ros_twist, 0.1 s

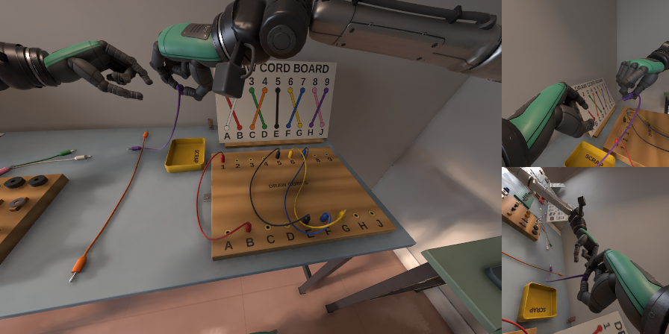R 564 43 1044, 51 27 -82, 30 84 46, 2, tips 18 34 106, 18 57 109, 7 45 63, -10 42 56, -22 42 51. L 625 133 1031, -10 -80 -59, -64 51 -58, 12, tips 15 -28 124, 15 -66 125, 6 -43 74, -10 -40 66, -21 -39 59. Base. Camera 214 -18 1164, 71 -18 -69, -19 -98 6

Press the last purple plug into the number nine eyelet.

right_twist: {linear: {x: -0.014, y: -0.010, z: -0.016}, angular: {x: 0.11, y: 0.82, z: -0.41}}
right_gripper: {position: 0.000}
right_thumb: {thumb_x: 0.000, thumb_y: 0.000, thumb_z: 0.000}
right_index: {index_x: 0.000, index_y: 0.000, index_z: 0.000}
right_middle: {middle_x: 0.000, middle_y: 0.000, middle_z: 0.000}
right_ring: {ring_x: 0.000, ring_y: 0.000, ring_z: 0.000}
right_little: {little_x: 0.000, little_y: 0.000, little_z: 0.000}
left_twist: {linear: {x: 0.091, y: 0.145, z: -0.117}, angular: {x: 0.87, y: 0.18, z: 0.47}}
left_gripper: {position: 0.012}
left_thumb: {thumb_x: 0.000, thumb_y: 0.000, thumb_z: 0.000}
left_index: {index_x: 0.000, index_y: 0.000, index_z: 0.000}
left_middle: {middle_x: 0.000, middle_y: 0.000, middle_z: 0.000}
left_ring: {ring_x: 0.000, ring_y: 0.000, ring_z: 0.000}
left_little: {little_x: 0.000, little_y: 0.000, little_z: 0.000}
cmd_vel: {linear: {x: 0.000, y: 0.000}, angular: {z: 0.00}}
